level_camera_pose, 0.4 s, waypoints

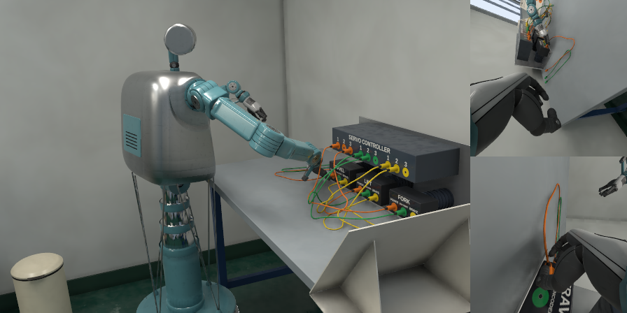R 333 624 1851, 67 70 23, -32 0 95, 13, tips 17 27 106, 17 67 108, 7 43 74. L 102 467 2326, 42 87 28, -56 0 83, 12, tips 18 -28 106, 17 -66 108, 7 -44 74. Base. Camera 653, -2 26 96, 100 7 0
R583656713567570523468500595013t500500500i500500500m500500500 L525617832542587528444500583012t500500500i500500500m500500500 B500500500

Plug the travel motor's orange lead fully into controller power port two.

R567648707567570523468500595012t500501500i500499500 L525617831542587528444500583013i500499500
